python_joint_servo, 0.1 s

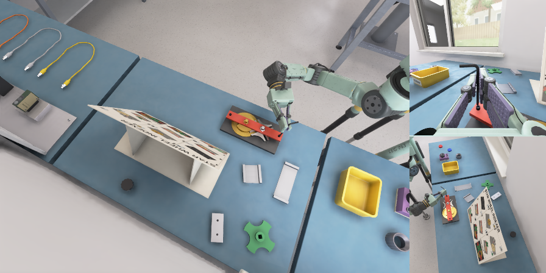R joints 75 56 -71 120 -40 65 -55, 608 101 116, -5 100 0, 100 5 -1, 5. Torso joints 567. Base. Camera 908 441 776, -1 -40 -92, -100 -2 2
arm.servo_j([1.309, 0.982, -1.239, 2.094, -0.698, 1.137, -0.961])
arm.gripper.move(0.005)
torso.move(0.567)
base.move(0.000, 0.000, 0.000)

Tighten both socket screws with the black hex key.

arm.servo_j([1.219, 1.003, -1.206, 1.996, -0.629, 1.253, -1.012])
arm.gripper.move(0.000)
